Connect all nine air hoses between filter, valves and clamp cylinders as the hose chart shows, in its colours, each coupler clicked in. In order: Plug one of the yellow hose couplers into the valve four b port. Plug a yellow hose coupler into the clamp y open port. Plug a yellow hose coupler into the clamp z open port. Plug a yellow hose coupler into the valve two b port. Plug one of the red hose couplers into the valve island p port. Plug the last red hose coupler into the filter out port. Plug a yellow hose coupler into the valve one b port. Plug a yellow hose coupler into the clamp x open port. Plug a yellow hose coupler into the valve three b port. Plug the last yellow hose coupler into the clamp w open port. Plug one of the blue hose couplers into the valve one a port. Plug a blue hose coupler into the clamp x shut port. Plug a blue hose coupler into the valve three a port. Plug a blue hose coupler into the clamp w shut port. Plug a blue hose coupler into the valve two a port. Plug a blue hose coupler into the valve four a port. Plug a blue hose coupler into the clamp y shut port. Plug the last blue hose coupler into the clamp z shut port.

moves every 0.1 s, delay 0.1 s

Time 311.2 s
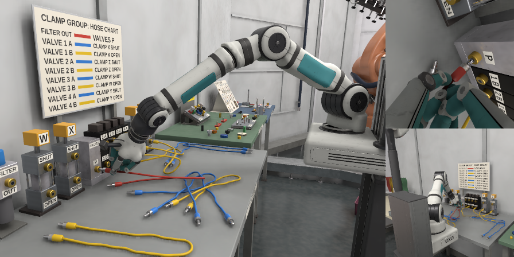C512 R436583475447580528522481596014t500491647i480507593m516521646r498509646l512504624e556483481

hold
hold
hold
hold
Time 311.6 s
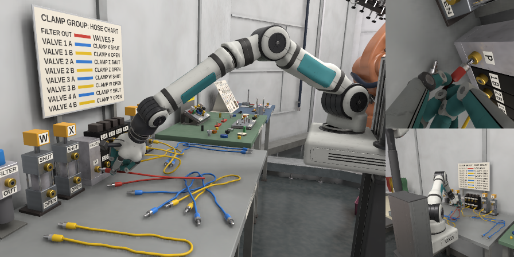C512 R436583475447580528522481596014t500491647i480507593m516521646r498509646l512504624e556483481

hold
hold
hold
hold
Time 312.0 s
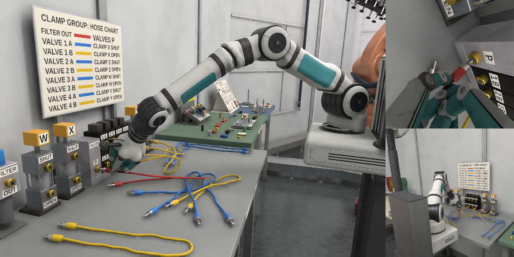C512 R436583475447580528522481596014t500491647i480507593m516521646r498509646l512504624e556483481

hold
hold
hold
hold
